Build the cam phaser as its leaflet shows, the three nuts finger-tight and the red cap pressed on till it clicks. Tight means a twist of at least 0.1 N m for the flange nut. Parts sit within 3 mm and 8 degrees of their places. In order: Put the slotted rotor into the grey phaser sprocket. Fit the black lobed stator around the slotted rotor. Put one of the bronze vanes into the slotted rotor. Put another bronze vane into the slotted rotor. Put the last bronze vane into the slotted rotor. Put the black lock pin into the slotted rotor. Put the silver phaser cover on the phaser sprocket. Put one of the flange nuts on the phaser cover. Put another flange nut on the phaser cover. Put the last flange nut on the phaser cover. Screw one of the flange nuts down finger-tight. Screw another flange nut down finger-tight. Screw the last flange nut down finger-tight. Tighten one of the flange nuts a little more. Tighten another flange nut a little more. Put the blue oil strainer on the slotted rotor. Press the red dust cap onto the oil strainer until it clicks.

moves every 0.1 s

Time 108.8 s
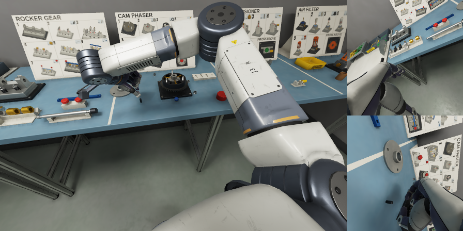C545 R463581363552584516467502595009t518530606i518564608m506543574r490540566l479539559e525522338 L368554253500600500551500414096t515512623i521394624m504394625r487393622l472396602e374549161 E469546

R502492501490496526500e549504510
R502493501490496526500
R503494500490495526500
R503495500490495526500
R503497501492496523500
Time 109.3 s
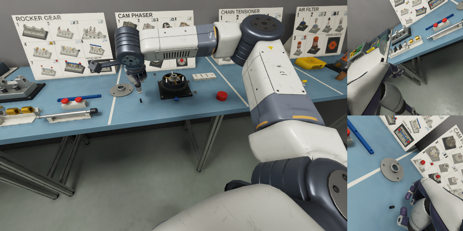C545 R463578362508600502459501591009t518530606i518564608m506543574r490540566l479539559e551527342 L368554253500600500551500414096t515512623i521394624m504394625r487393622l472396602e374549161 E469546

R502498501495498513500
hold
hold
R499501500500500500500
hold
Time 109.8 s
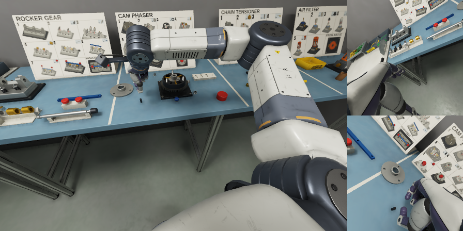C545 R463578362501600500458500591009t518530606i518564608m506543574r490540566l479539559e557530342 L368554253500600500551500414096t515512623i521394624m504394625r487393622l472396602e374549161 E469546

Rt500496506i498506508
Rt500483515i497520516
Rt502469517i497534515
Rt501465511i500533507
Rt498474503i501520500
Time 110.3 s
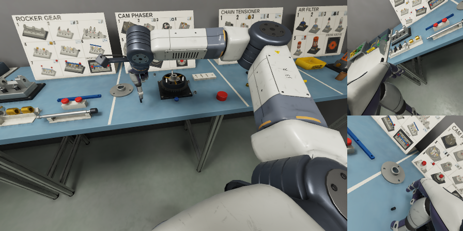C545 R463578362501600500458500591061t519496625i515602625m506543574r490540566l479539559e557531342 L368554253500600500551500414096t515512623i521394624m504394625r487393622l472396602e374549161 E469546

Rt496487499i501508499
hold
hold
R500502499t500508501i500493501
R500504499t500515501i500488501
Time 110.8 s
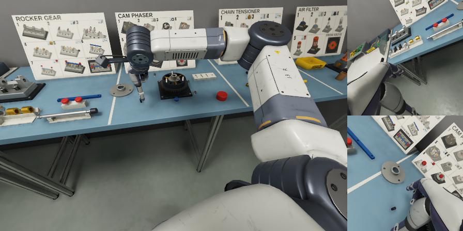C545 R463579362501600500458500591064t515493624i515599626m506543574r490540566l479539559e557531342 L368554253500600500551500414096t515512623i521394624m504394625r487393622l472396602e374549161 E469546

R500506499t500515501i500488501
R500507500t500512500i500493499
R500507500t500512500i500492499
R500508499t500513500i500490500
R500508499t500512500i500488500
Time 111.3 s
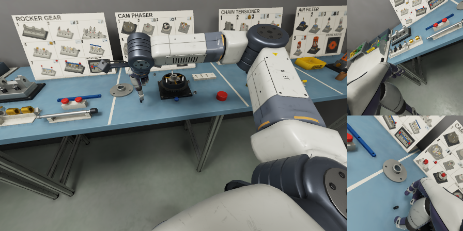C545 R463582362501600500457500590034t515514625i515583626m506543574r490540566l479539559e557532343 L368554253500600500551500414096t515512623i521394624m504394625r487393622l472396602e374549161 E469546

R501508500t500510500i500488500e500500500
R501507500t500509500i500488500
R500506500t500508500i500488500
R500507500t500509500i500489500
R499506500t500502499i500495499
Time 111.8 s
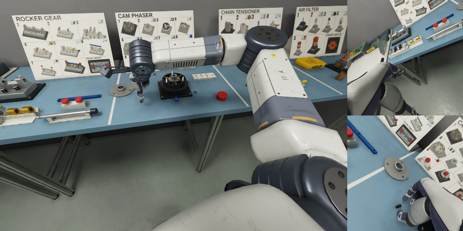C545 R463586362501600500458500591012t515527625i515566626m506543574r490540566l479539559e557533343 L368554253500600500551500414096t515512623i521394624m504394625r487393622l472396602e374549161 E469546

R500505499t501508498i501491498m500500498r500500498l500500498
R500505499t500500499i500498500m500501500r500500501l500500501
R500505500t500504499i500495499m500500499r500500499l500500499
R500504500t500505499i500494498m500500497r500500497l500500498
R500503500t500498501i499500500m500500501r500500501l500500501
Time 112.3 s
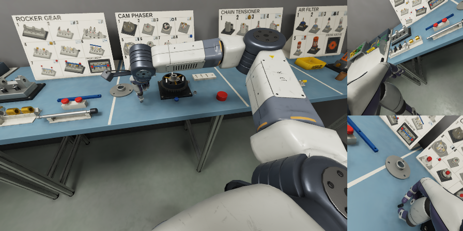C545 R463588362501600500458500591003t515533623i516558624m506543571r490540564l479539558e557534343 L368554253500600500551500414096t515512623i521394624m504394625r487393622l472396602e374549161 E469546

R500503500t500501500i500498500m500500501r500500501l501500500
R500503500t500497501i500504501m500500503r500500502l500500502
R500502500t500504499i500497499m500500499r500500499l500500499
R500501500t499500501i499504501m500500501r500500501l500500501
Rt500500501
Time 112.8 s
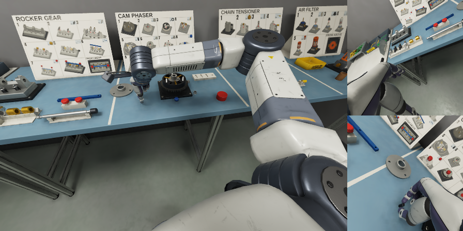C545 R463589362501600500458500591004t515532624i516560625m506543573r490540566l479539559e557535343 L368554253500600500551500414096t515512623i521394624m504394625r487393622l472396602e374549161 E469546

hold
hold
Rt500505500i501496500
hold
Rt500505500i501495500
Rt500505500i500495500
